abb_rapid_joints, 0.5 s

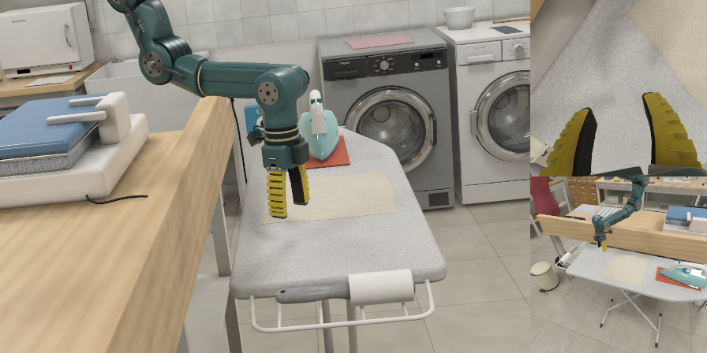R joints 28 -63 69 81 0 -87 4, 152 -150 943, 0 -1 -100, 53 85 -1, 60. Torso joints 490. Base. Camera 210 -1580 1454, -7 95 -30, 99 3 -12
MoveAbsJ [27.7,-62.6,69.2,80.6,-0.4,-87.1,4.3], vmax, fine, tool0;
g_MoveTo 60.4;
Set_torso [490.1];
Set_base [0.0,0.0,0.0];

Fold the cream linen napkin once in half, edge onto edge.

MoveAbsJ [-5.0,-67.8,39.6,113.8,0.1,-85.4,49.2], vmax, fine, tool0;
g_MoveTo 59.8;
Set_torso [486.6];
Set_base [0.2,0.0,0.0];
